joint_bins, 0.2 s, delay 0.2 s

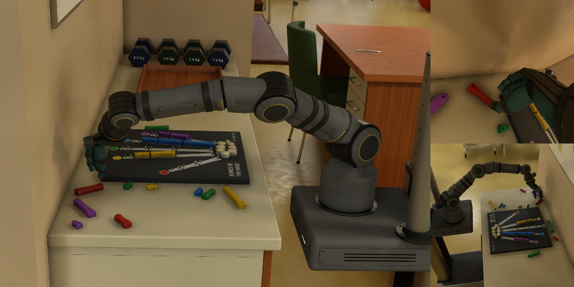R joints -30 55 -39 56 -8 60 72, 650 6 51, 3 -6 -100, 51 -86 7, 29, tips 13 19 105, 17 60 105, 3 60 106. Torso joints 513. Base. Camera 466 1422 658, -6 -93 -35, -100 5 4

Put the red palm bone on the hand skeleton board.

128 128 128 128 128 128 128 92 128 128 128 128 128 128 128 128 128 128 128 128 128
